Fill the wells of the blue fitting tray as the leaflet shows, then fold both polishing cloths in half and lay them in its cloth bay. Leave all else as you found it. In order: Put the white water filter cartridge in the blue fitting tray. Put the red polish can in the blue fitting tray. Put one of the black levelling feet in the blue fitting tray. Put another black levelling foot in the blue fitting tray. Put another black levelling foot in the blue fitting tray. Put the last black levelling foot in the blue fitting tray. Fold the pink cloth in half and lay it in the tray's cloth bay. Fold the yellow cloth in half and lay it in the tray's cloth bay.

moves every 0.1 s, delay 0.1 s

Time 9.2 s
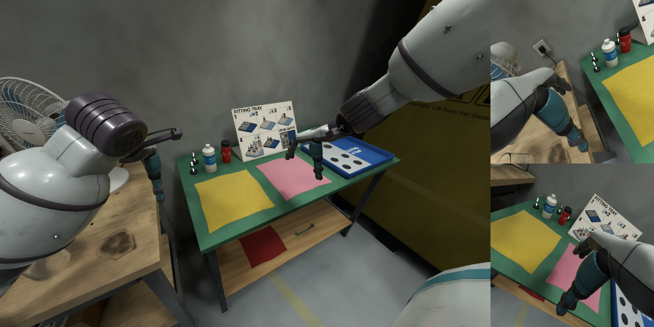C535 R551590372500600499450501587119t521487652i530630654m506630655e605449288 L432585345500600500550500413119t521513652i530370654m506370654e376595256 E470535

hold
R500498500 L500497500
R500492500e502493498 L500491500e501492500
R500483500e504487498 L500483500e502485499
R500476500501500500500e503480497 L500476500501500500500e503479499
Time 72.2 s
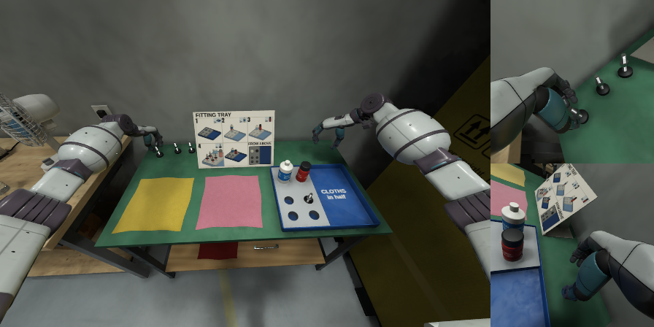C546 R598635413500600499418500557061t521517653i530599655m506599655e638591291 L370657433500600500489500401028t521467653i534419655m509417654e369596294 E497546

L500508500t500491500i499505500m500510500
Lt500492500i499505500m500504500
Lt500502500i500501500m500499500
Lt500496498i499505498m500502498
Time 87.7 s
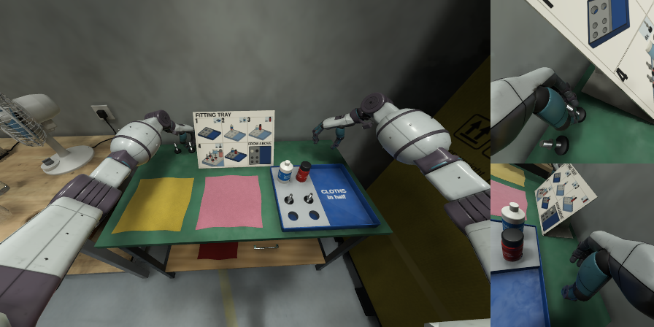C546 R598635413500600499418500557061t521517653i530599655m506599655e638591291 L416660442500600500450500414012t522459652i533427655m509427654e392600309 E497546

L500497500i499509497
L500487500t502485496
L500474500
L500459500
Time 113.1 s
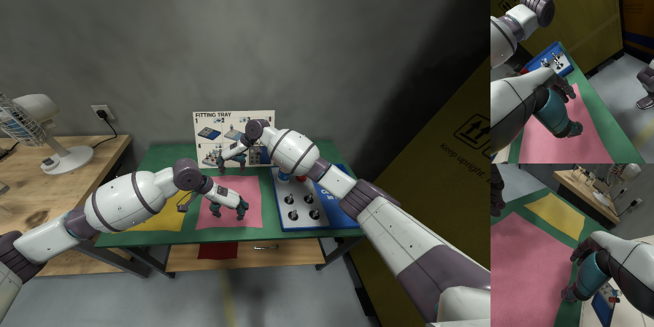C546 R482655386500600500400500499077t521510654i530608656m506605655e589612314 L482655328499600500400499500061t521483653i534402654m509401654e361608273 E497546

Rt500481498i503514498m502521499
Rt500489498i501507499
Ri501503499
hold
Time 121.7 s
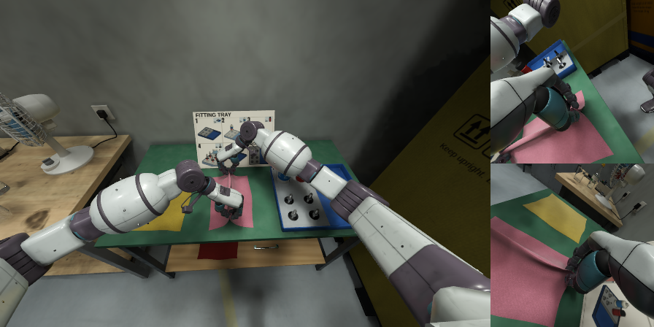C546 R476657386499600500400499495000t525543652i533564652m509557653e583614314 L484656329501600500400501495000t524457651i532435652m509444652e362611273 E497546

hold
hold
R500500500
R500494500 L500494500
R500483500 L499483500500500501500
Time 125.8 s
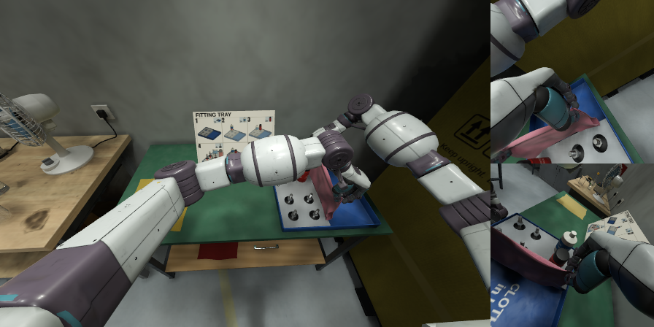C546 R582636391500600500400500496000t525543652i533564653m509557653e637594290 L589635333499600500400499496000t524457651i533435652m509444652e453599323 E497546

R526522501 L527522501e520481507
R526521501 L525521501500500499500e522494500
R525522501 L524522500
R524519502 L524520501
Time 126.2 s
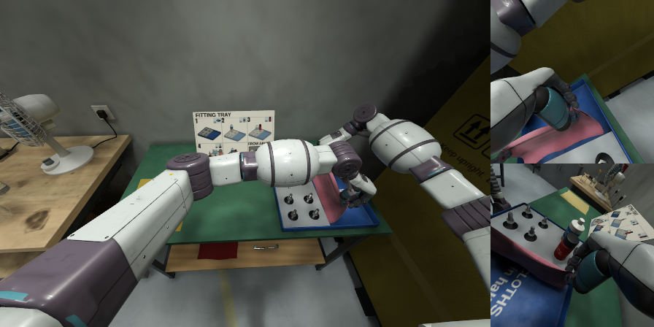C546 R593646391499600500400499496000t525543652i533564653m509557653e638595288 L600645334499600500400499496000t524457651i533435652m509444652e461594325 E497546

R523520501 L523520500
R522520501 L523520500
R522519501 L523519501
R522520501 L522520501
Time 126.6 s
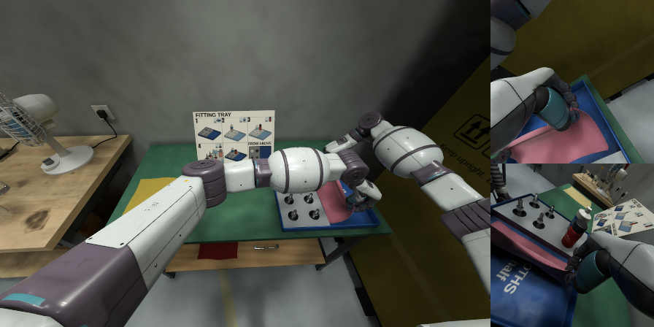C546 R603655392499600500400499496000t525543652i533564653m509557653e637596288 L609654334499600500400499496000t524457651i533435652m509444652e471597322 E497546

R520519501 L520518500
R516515501 L517515500
R511509501 L511510500
R505504501 L505504500
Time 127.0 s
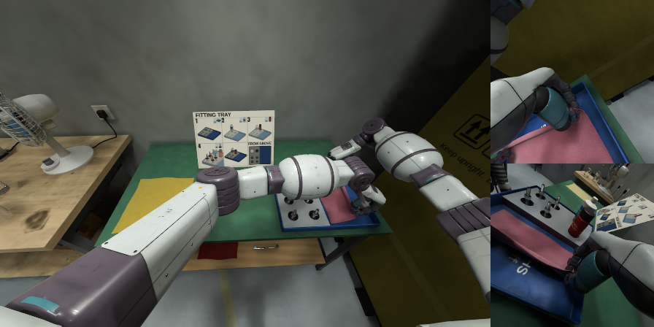C546 R611662392499600500400499496000t525543652i533564653m509557653e636597288 L618661335499600500400499496000t524457651i533435652m509444652e480600318 E497546

hold
hold
hold
R500500500
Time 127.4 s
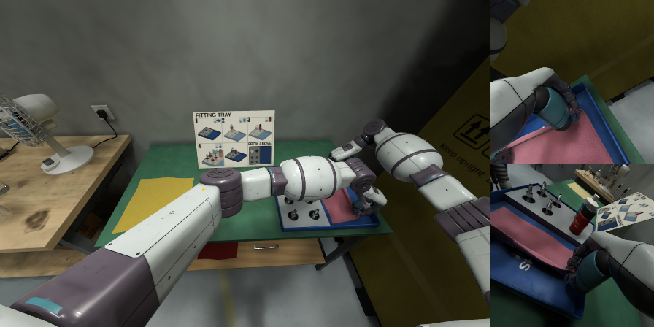C546 R612663392500600500400500496000t525543652i533564653m509557653e636598288 L619662335500600500400500496000t524457651i533435652m509444652e482600317 E497546

Rt498512496i499498499m499497497 Lt499489497i499500500m499501499
Rt497501499i500508501m500511500 Lt498499500i501491502m500488502
Rt496492501i501517502m500519501 Lt497508502i501484503m501477503
Rt496488502i501517502m501524502 Lt497512502i501484502m501480501
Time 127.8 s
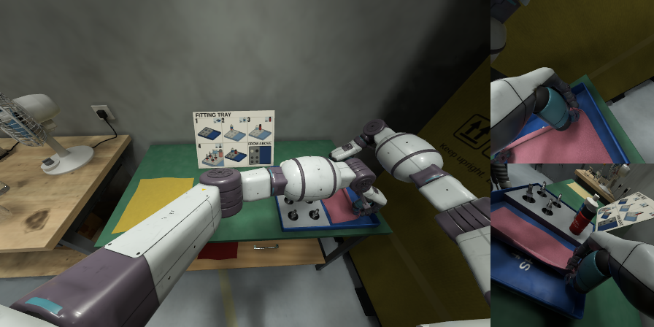C546 R612663392500600500400500496000t525545651i533567653m508559652e636598288 L619662335500600500400500496000t524455651i532432653m508442652e482600317 E497546

Rt498488502m500518502 Lm500482501
Rt499495501m500509501 Li500496500m500491500
Lm500495501
hold
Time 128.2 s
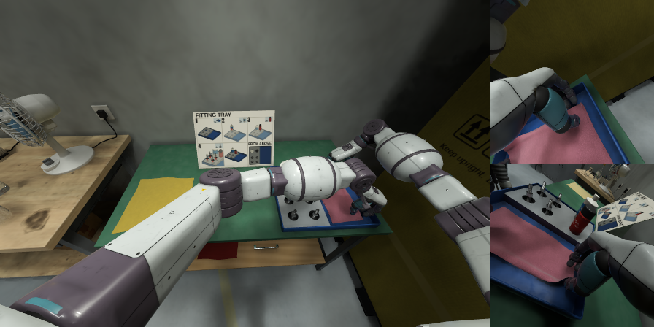C546 R612663392500600500400500496030t521533653i534583655m509583654e636598288 L619662335500600500400500496029t521467653i533417655m509418654e482600317 E497546

hold
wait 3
R507498500500502500500 L503498500500502500500
R516495501501503500500 L507495500500503500500
R523489501501503500500 L512490500500503500500e512490501
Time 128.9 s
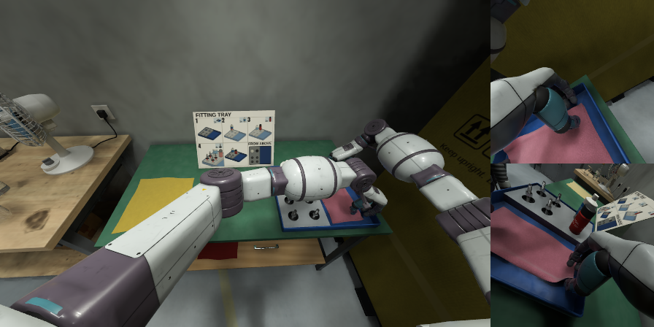C546 R614663392500600500400500497030t521533653i534583655m509583654e636597288 L620662335500600500400500497031t521467653i533417654m509416654e482600317 E497546

R524484501500502500500 L516484500500502500500
R522475501 L516475501
R517467501500499500500 L515466500500499500500
R510457500500497500500e509480502 L510457501500497500500
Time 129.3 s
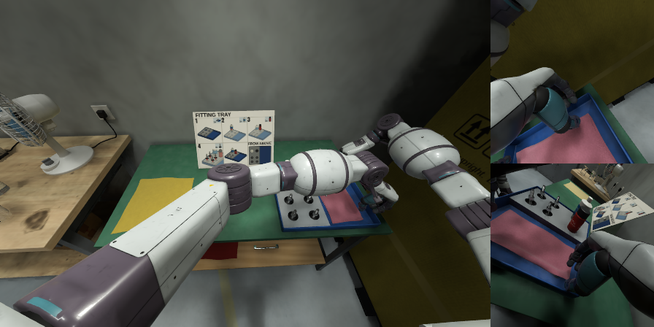C546 R623654393500600500400500500030t521533653i534583655m509583654e638594288 L626653335500600500400500500031t521467653i533417654m509416654e488595317 E497546

R503452499e509479502 L504451500500497499500e500465515
R496449499500498499500 L495449500e491459520
R487450499 L486450500e484465518
R473461499499500500500 L473461499e472475518
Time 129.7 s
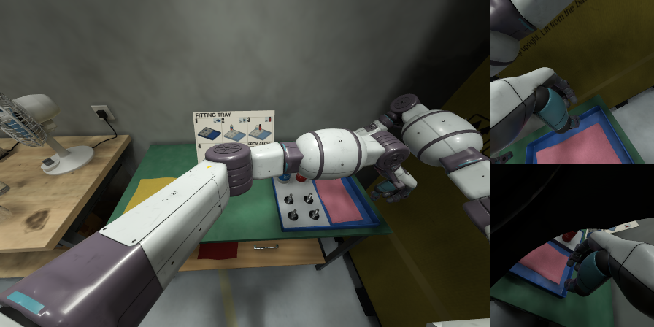C546 R624634393501600501400501496030t521533653i534583655m509583654e642586288 L626633335500600501400500496031t521467653i533417654m509416654e488582323 E497546

R462470499 L461470499e459471522
R453483498 L451483499e450479520
R448491498 L446491499499501501500e447492514
R447497498500501501500 L445497498e446501509
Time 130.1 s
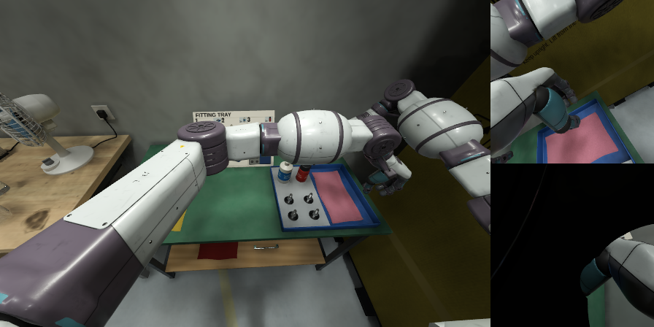C546 R608623392501600501400501496030t521533653i534583655m509583654e643584288 L610622334501600501400501496031t521467653i533417654m509416654e473571331 E497546

R448500498 L446499498e446502506
R448501498500501501500 L446501498499501500500e446502504
R447500498 L445501498e446501501
R447500498 L445501498499501501500
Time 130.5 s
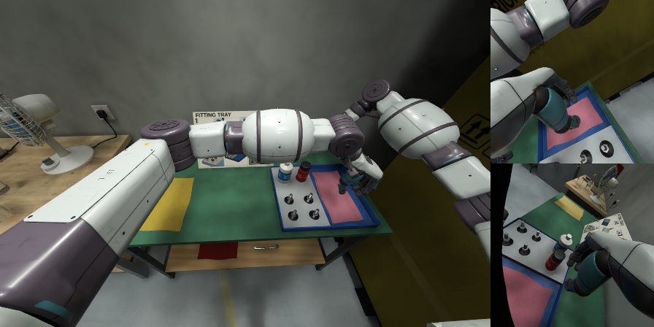C546 R586623391501600501400501498030t521533653i534583655m509583654e640588290 L587622333501600501400501498031t521467653i533417654m509416654e450572334 E497546

R447500498500501501500 L445500498
R448501498 L445501498
R448501497 L445501498499501501500e448509489
R447500498 L446501498
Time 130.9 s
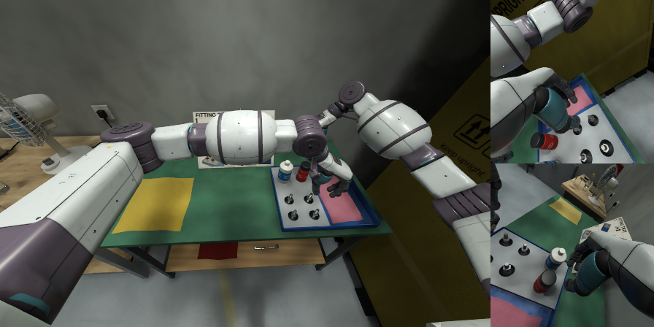C546 R563623390501600500400501499030t521533653i534583655m509583654e634592295 L565622332501600501400501498031t521467653i533417654m509416654e427573332 E497546

R447500498 L445502498
R447500498500501500500 L445501498499501500500
R448500498e479505515 L445501498
R448502497e478505515 L446502497499501501500
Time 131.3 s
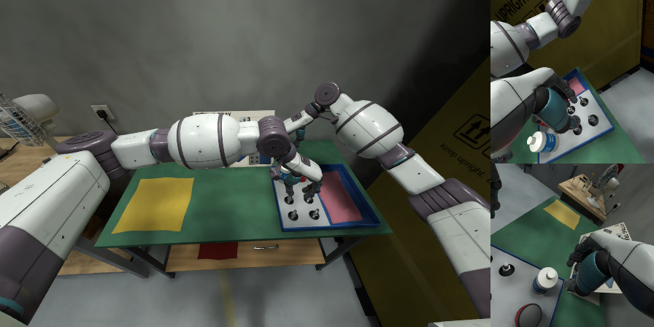C546 R541623389501600500400501500030t521533653i534583655m509583654e625596301 L542622331501600500400501499031t521467653i533417654m509416654e405575326 E497546

R449501498e477506515 L447503498
R449504497500501501500 L448505498
R450504498 L448505498e454496472
R450505498 L448505499e455494470
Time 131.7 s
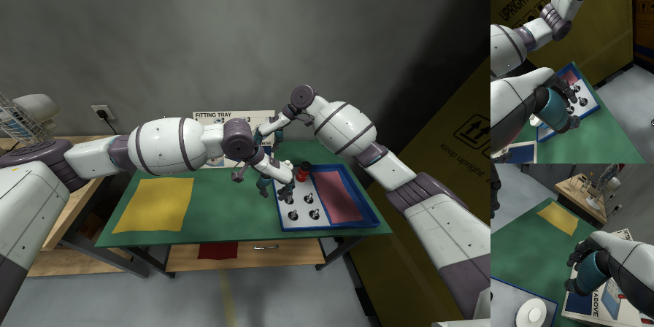C546 R520624388501600500400501501030t521533653i534583655m509583654e615598308 L520623330501600500400501500031t521467653i533417654m509416654e385575316 E497546

R451506498 L449507498e458495469
R452509497 L450509498499501501500e460497467
R452508498 L451509498e463496466
R453508499 L452509498e465495465
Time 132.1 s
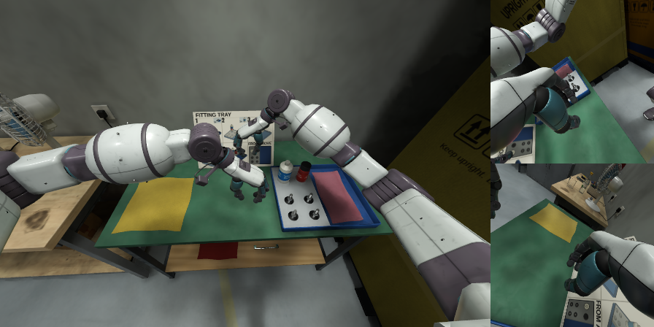C546 R499627387500600500400500501030t521533653i534583655m509583654e603601314 L499626330500600500400500501031t521467653i533417654m509416654e366573303 E497546

R454511498 L453511497e467496465
R454511498 L454511498e470496465
R455511498 L455512499e473496465
R455512497 L455513498e475495465
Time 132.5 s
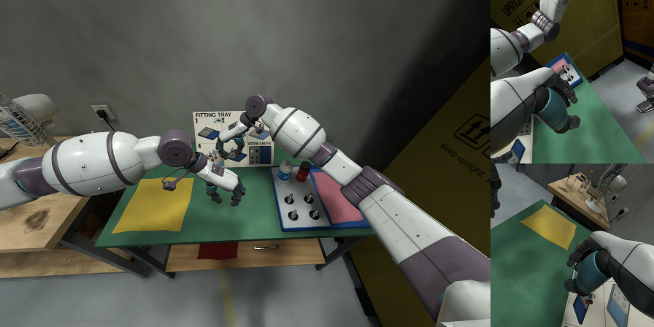C546 R479631386500600500400500501030t521533653i534583655m509583654e590604319 L479630328500600500400500501031t521467653i533417654m509416654e352571287 E497546

R456513498 L456513498e477494465
R456514498 L456514498e479494466
R457513498 L456513499e481493467
R456514497 L456514498e482493467
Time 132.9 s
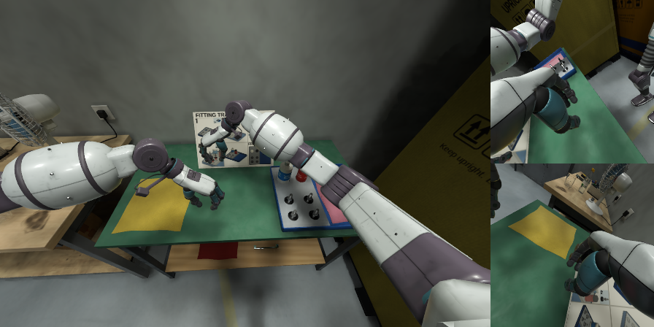C546 R461636386500600500400500501030t521533653i534583655m509583654e575605322 L460635328500600500400500501031t521467653i533417654m509416654e342569272 E497546

R456512498 L456513498
R456513498 L456513498
R456514498 L456513498
R456513498 L457513498
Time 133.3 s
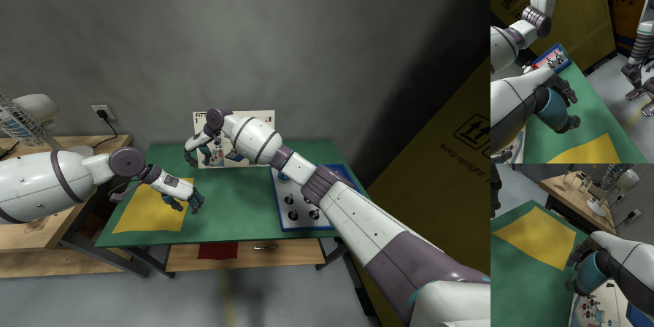C546 R442642385500600500400500501030t521533653i534583655m509583654e560607324 L442641327500600500400500501031t521467653i533417654m509416654e335566259 E497546

R456513498 L457513498500500500500
R456513498 L456513498
R456513498 L455513498
R456513498e466486504 L456513498e494490481
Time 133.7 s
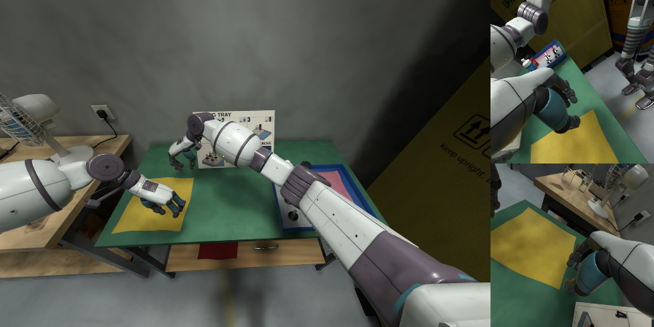C546 R424648384500600500400500501030t521533653i534583655m509583654e544606324 L423646326501600500400501501031t521467653i533417654m509416654e331563247 E497546

R456512498e470474510 L457513498
R459511499e471470511 L458513499
R461512499500501501500e469473507 L461513498
R468510499e472478504 L468510498
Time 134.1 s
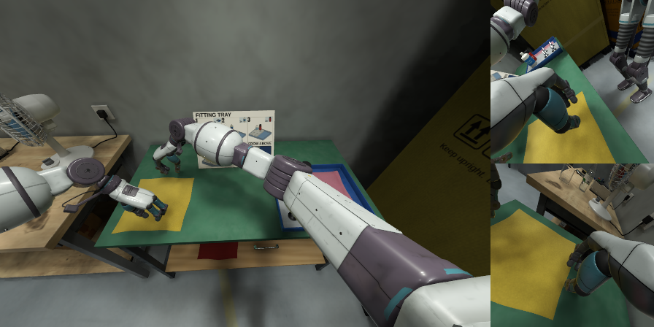C546 R406653383501600500400501501030t521533653i534583655m509584654e529598327 L405652325501600500400501501031t521467653i533417654m509416654e329559239 E497546

R477506500e479482502 L477506499
R488503500e489489501 L487504499
Re497496501
R500500500 L500500500
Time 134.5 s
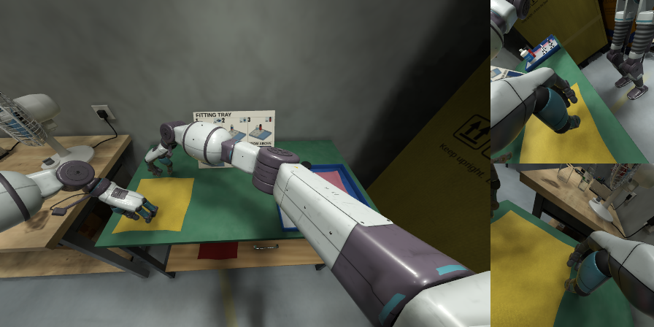C546 R398656383501600500400501501030t521533653i534583655m509584654e520590328 L397655325501600500400501501031t521467653i533417654m509416654e328558236 E497546

hold
hold
hold
hold
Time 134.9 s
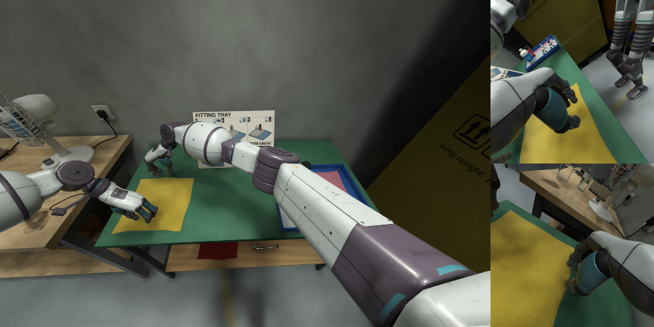C546 R397656383500600500400500501030t521533653i534583655m509584654e520590328 L397655325500600500400500501031t521467653i533417654m509416654e328558236 E497546

hold
R500500501
hold
R499500500
hold
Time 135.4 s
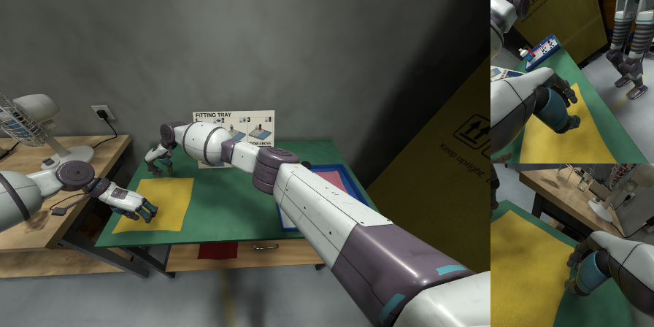C546 R397656383500600500400500501030t521533653i534583655m509584654e519590328 L397655325500600500400500501031t521467653i533417654m509416654e328558236 E497546

R498502500500499500500t500498500i500501500m500502500 L500503500t500503500i500497500m500497500
R495511500500497500500t500494500i500505500m500505500 L500511501500498500500t500506500i500494500m500494500
R493520500500495501500t500491500i500508500m500508500 L500520501500496499500t500509500i500491500m500491500
R493527500500496501500t501489500i500511500m500510500 L500526501500496499500t500511500i500489500m500490500
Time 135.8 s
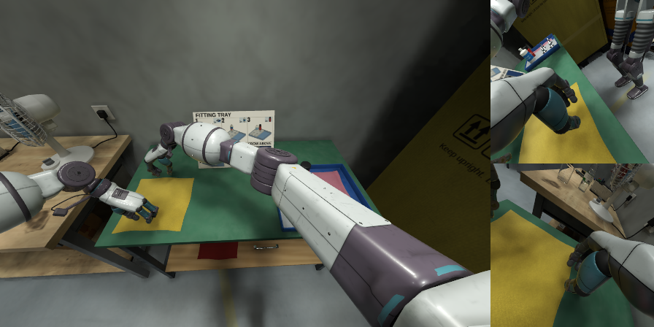C546 R396657383500600500400500499034t521531653i534585655m509585654e517590327 L397656326500600500400500500036t521470653i533414654m509414654e328559237 E497546

R496527501t501489500i500511500m500511500 L500526501500497499500t500510500i500490500m500490500
R499523500500499500500 L500521500
R500516500t500496500m500504500 L501514500m500497500
R500508500 L501507500
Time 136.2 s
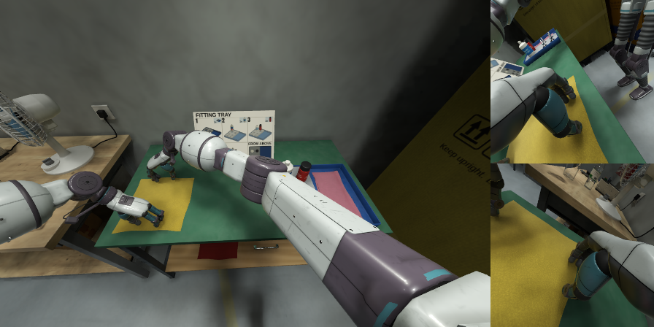C546 R395668383499600500400499495059t522519653i534598655m509598654e511594323 L397667325502600499400502496059t521481653i533402654m509402655e329563238 E497546

R501505500
R500504500
R500503501t500499500 L499502500500500500500
R500502501 Lt502500501
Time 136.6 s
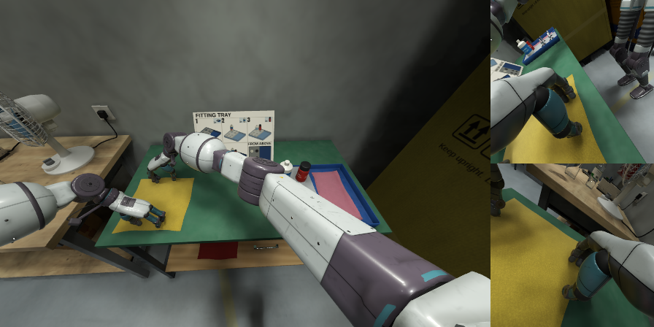C546 R394669383499600500400499495061t521518653i534599655m509599654e509594323 L397668326501600500400501496061t520483653i533401654m509401655e329563240 E497546

Rt500499500 L499501500
Ri500500499
hold
Rt500498501 Lt502501500
Lt503501500
Rt500502500i500498500m500498500 Lt502498500i500502500m500503500
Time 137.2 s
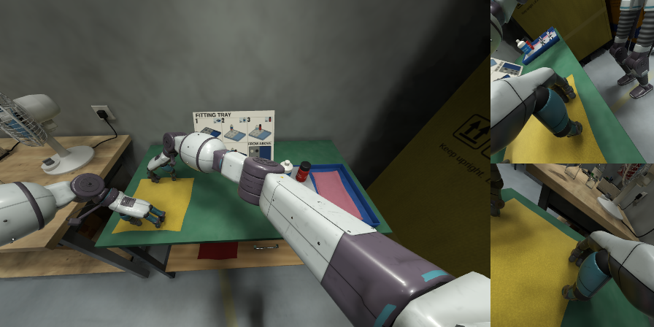C546 R394669383499600500400499495061t521518653i534598654m509599654e509594323 L397668326501600500400501496061t520482653i533401654m509401655e329563239 E497546

Rt500505500i500495501m500495500 L499503500t501495500i500505500m500505500
R501504501 Lm500505500
Rt500505500i500496500m500495500 Li500505500m500505500
Ri500494500m500495500 Lt501495500i500505500m500505500
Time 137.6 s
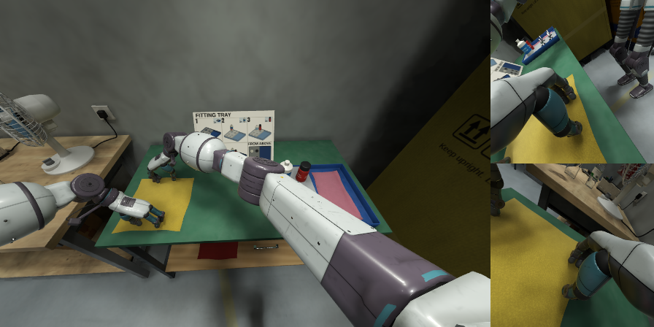C546 R394669384500600500400500495055t522519653i534594655m509595655e509594323 L397668326501600500400501496056t520482653i533405655m509406655e329563239 E497546

Rt500505500m500495500 L500504500i500505500m500505500
R499504500i500495500m500495500 Li500505500m500505500
Rt500501500i500494500m500495500 Lt501499500i500505500m500505500
Rm500495500 Li500506500m500505500
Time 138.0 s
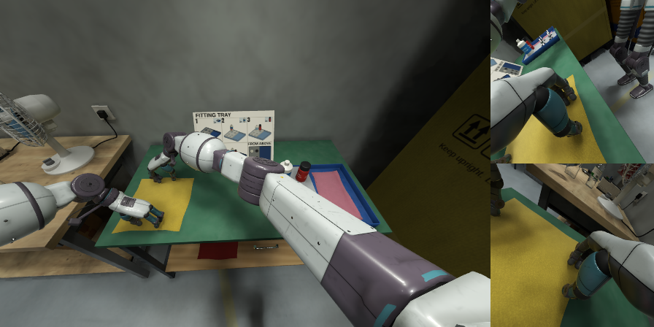C546 R394669383500600500400500495049t521520654i534588655m509589655e509594323 L397668326501600500400501495052t520482654i533407655m509412655e329563239 E497546

R497505501i500495500m500495500 L501504501i500501500m500505500
R495504500i500494500m500495500 L502504501m500505500
R494504500i500494500m500495500 L503504501m500505500
R494504500i500494500m500495500 L504504501m500505500
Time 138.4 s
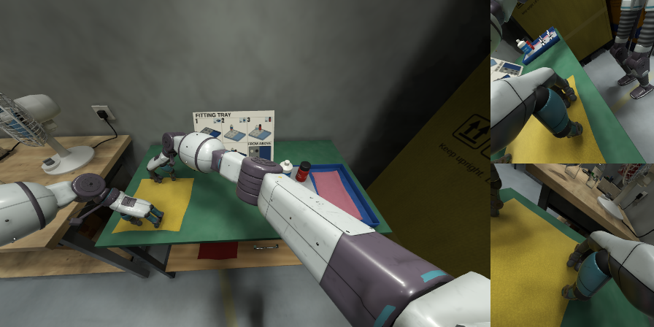C546 R393669383500600500400500495046t521516654i534581655m509583655e508594323 L398668326501600500400501495050t520484654i534410655m509418655e329563240 E497546

R495504500i500494500m500495500 L505503501m500505500
R495504500i500495500m500495500 L506503501m500505500
R494504500i500494500m500495500 L506503501m500505500
R494504499i500494500m500495500 L506503501m500505500
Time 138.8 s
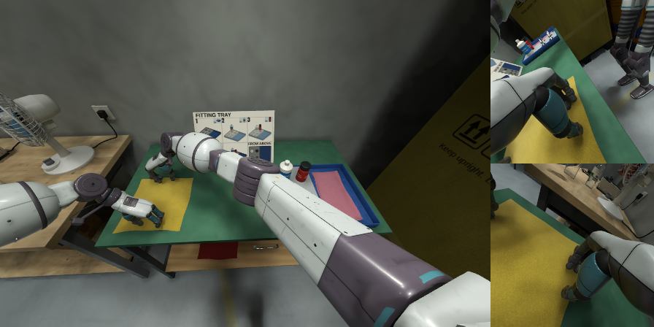C546 R391669383500600500400500495041t521514654i534574655m509576655e505593322 L399668326501600500400501496047t521486654i533412654m509425655e329564240 E497546

R494504499i500494500m500495500 L506503501m500505500
R494504499i500495500m500495500 L507503501t501495500m500505500
R494504499i500495500m500495500 L507503501m500505500
R494504499i500495500m500495500 L506504501m500505500
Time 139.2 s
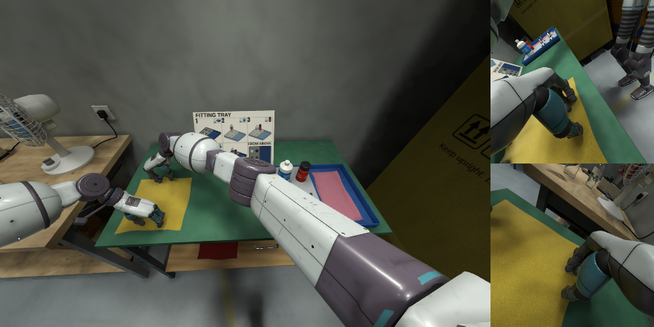C546 R390669383500600500400500495034t521513654i533566655m509570654e503593321 L401668326501600500400501495044t521486654i533412654m509431654e329564241 E497546

R494504499i500495500m500495500 L506504501m500505500
R494504499m500495500 L506503501m500505500
Rm500495500 Lt501492500i500499501m500501500
R497504500t501518499i500497499m500499499 L502504501t501482498i500504499m499503498
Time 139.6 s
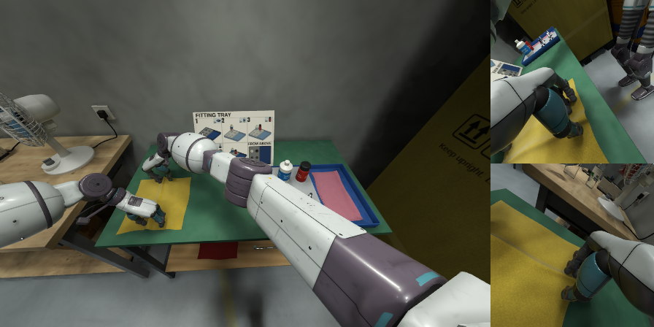C546 R388669383500600500400500495029t520512654i533561654m509563654e500592320 L403668326500600500400500496041t521486654i533412654m509438654e330565241 E497546

Rt502528497i498493497m500496497 Lt502473496i500509498m499507496
Rt503536494i497490496m499492495 L501504501t502469495i499512498m499510495
Rt503533493i497491496m499490495 L501503501t502475495i499510498m499509496
Rt502522495m499492497 Lt501482496i499508498m499507497
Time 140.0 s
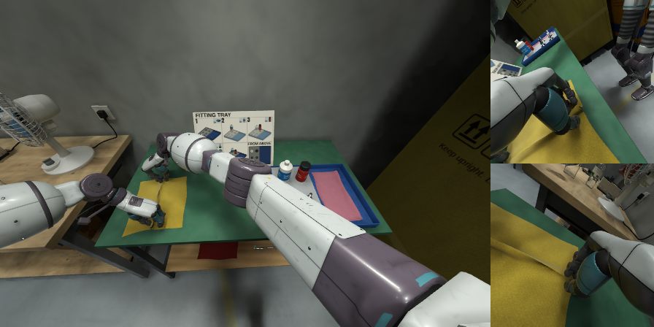C546 R388669383500600500400500495000t522537651i531553652m508557651e499592319 L404668327501600500400501496010t522463651i533422653m508444650e330565242 E497546

R499503500t501515497 L499503500t501488497i500507499
R500503500 Lt500488497i500505500
R500504500t502513496i499496498 L500504500t500487497i500504500
Rt502513496 Lt500486496i500504499
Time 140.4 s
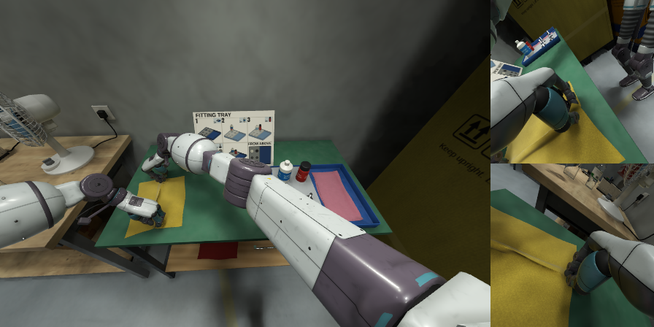C546 R388669383499600500400499495000t522543651i532554652m508553650e499592319 L404669327501600500400501496002t523459651i532430652m508444651e330565242 E497546

R499505500t502513496 Lt500485496i500504499
Li500504500
hold
Lt500485495
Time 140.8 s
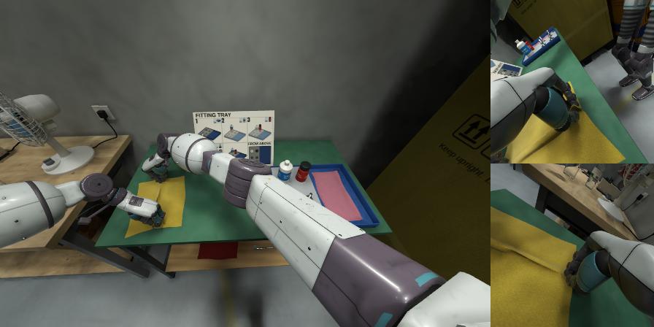C546 R387669383499600500400499495000t522543651i532555652m508553650e499592319 L404669327501600500400501496000t523458651i533433652m508444652e330565242 E497546

Lt500484495i499503499
R500502501 L500502499
R501494501e511498508 L498493499
R503484501t502513496e518492514 L496484499
R507475502e523485517 L493476499500500500500
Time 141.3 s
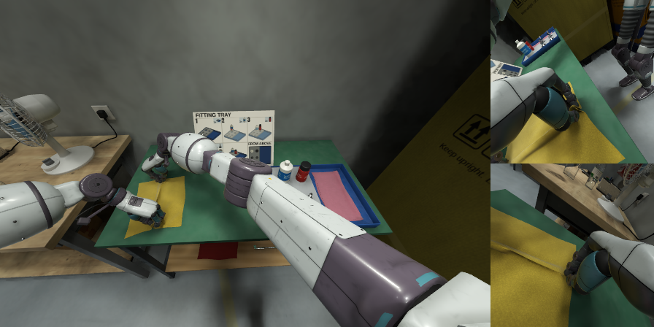C546 R388668382499600500400499495000t522544651i533555652m508553650e501592320 L404667326501600500400501496000t524457651i532434652m508443652e330564241 E497546

R510473501500500500500e521483515 L492475498
R510480501e517488511 L492480498
R498502500500500500500e497502499 L501503500500500500500
R494510500e491506494
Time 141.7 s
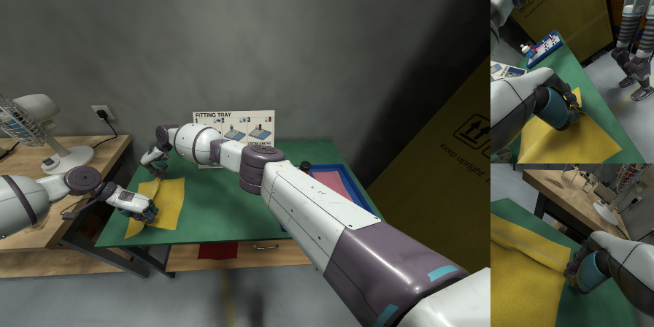C546 R391659383499600501400500495000t522545651i533556652m508554650e509586327 L400658326501600500400501496000t524456651i532434652m508443652e328560237 E497546

Ri498498498m500501499
hold
hold
hold
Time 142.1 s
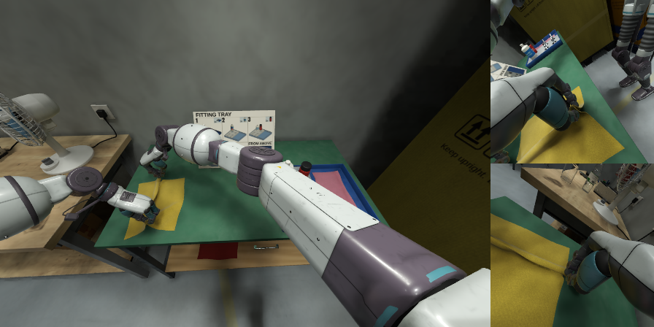C547 R390661383500600501400500495000t522546650i532558653m508556650e508587325 L402660326501600500400501496000t524456651i532434652m508443652e329561237 E497546

hold
Rt499495503i502505502m501508504
Rt499498503
Rt499499503
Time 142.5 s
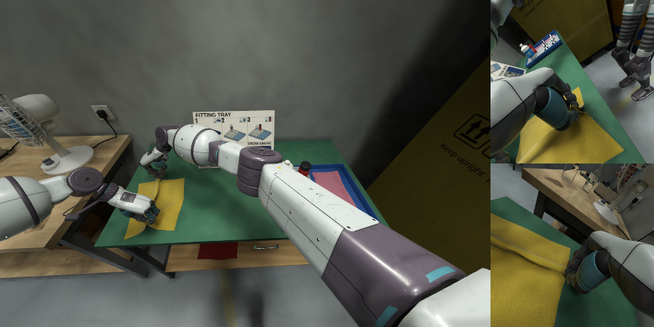C546 R390661383499600501400499495000t522546651i532560653m509557651e507587325 L401660326501600500400501496000t524456651i532434652m508443652e329561238 E497546

Rt500504501
Rt500505500i500501500
R500501500t500506500
R499501499t500503500m500501500 L500502500
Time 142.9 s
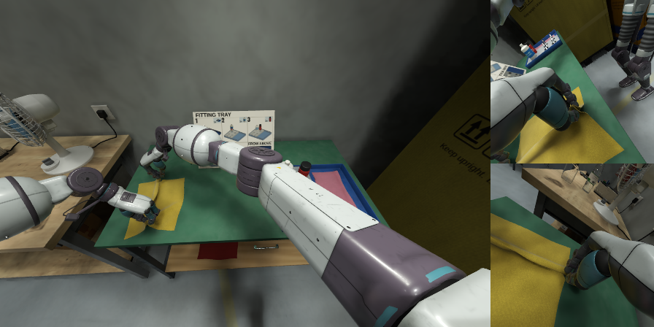C546 R390661383499600501400499495000t521547653i534564655m509564654e507587325 L401660326501600500400501496000t524456651i532434652m508443652e329561238 E497546

R497500496500499500500t500493501i501510502m500510502 L500506500
R496499492t500477501i501520502m501523502 L500510500
R494499488500499500500t500471500i501528501m499526500 L500511500
R493499487499498499500t500475499i500525498m499517498 L500510500
